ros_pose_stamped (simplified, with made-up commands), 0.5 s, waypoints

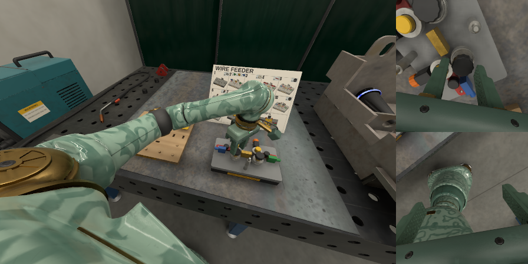R 335 -195 333, 0 0 -100, 0 -100 0, 110. L 483 104 112, 1 0 -100, -94 35 -1, 37. Base. Head 35 44. Camera 146 47 497, 59 41 -70, 57 -82 0
right_pose: {position: {x: 0.3347, y: -0.1949, z: 0.3326}, orientation: {x: -1.000, y: 0.000, z: 0.001, w: 0.000}}
right_gripper: {position: 0.1100}
left_pose: {position: {x: 0.4832, y: 0.1040, z: 0.1116}, orientation: {x: -0.570, y: 0.822, z: -0.002, w: 0.002}}
left_gripper: {position: 0.0369}
base: {forward: 0.0000, left: 0.0000, turn_left: 0.000}
head: {pan: 0.611, tilt: 0.769}

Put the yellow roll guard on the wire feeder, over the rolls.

right_pose: {position: {x: 0.3345, y: -0.1947, z: 0.3327}, orientation: {x: -1.000, y: 0.000, z: 0.000, w: 0.000}}
left_pose: {position: {x: 0.4900, y: 0.1452, z: 0.1265}, orientation: {x: -0.737, y: 0.675, z: -0.002, w: 0.000}}
left_gripper: {position: 0.0279}
